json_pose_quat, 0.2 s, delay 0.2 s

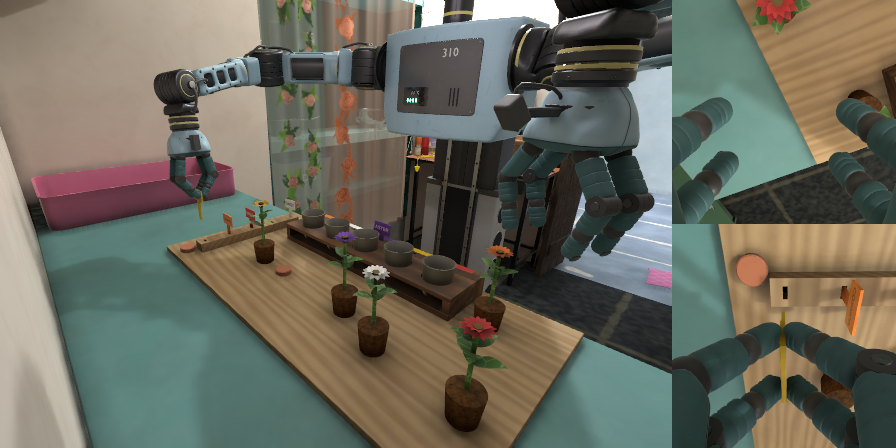R 539 -319 154, 1 14 -99, -100 1 -1, 0, tips 19 -7 130, 19 6 131, -19 7 131, -19 -7 131. L 442 358 239, 1 0 -100, -44 -90 0, 58, tips 19 37 131, 19 -37 131, -19 -37 131, -19 36 131. Base. Camera 823 445 368, -64 -68 -36, -73 68 0
{"right": {"position": [0.539, -0.319, 0.154], "rotation": [0.051, -0.702, 0.709, 0.046], "gripper": 0.000, "thumb": [0.019, -0.007, 0.130], "index": [0.019, 0.006, 0.131], "middle": [-0.019, 0.007, 0.131], "ring": [-0.019, -0.007, 0.131]}, "left": {"position": [0.442, 0.358, 0.239], "rotation": [0.001, -0.975, 0.224, -0.003], "gripper": 0.058, "thumb": [0.019, 0.037, 0.131], "index": [0.019, -0.037, 0.131], "middle": [-0.019, -0.037, 0.131], "ring": [-0.019, 0.036, 0.131]}, "base": [0.000, 0.000, 0.000]}

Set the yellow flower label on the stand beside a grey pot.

{"right": {"position": [0.497, -0.259, 0.243], "rotation": [0.048, -0.702, 0.709, 0.049], "thumb": [0.019, 0.002, 0.126], "index": [0.019, -0.008, 0.123], "middle": [-0.019, -0.009, 0.123], "ring": [-0.019, 0.009, 0.123]}, "left": {"rotation": [0.000, -0.975, 0.224, -0.004], "ring": [-0.019, 0.037, 0.131]}}
